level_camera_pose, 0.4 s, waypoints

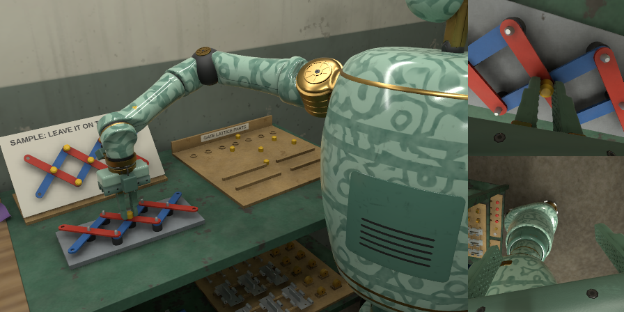R 704 296 908, 0 100 0, 82 0 -57, 110. L -270 575 922, 0 100 0, 84 0 55, 16. Base. Camera 628, -1 42 91, 100 3 0
R676574477500600500582500443110 L433644481500600500584500555016 B500500500

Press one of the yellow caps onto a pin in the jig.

L433644481500600500584500555027
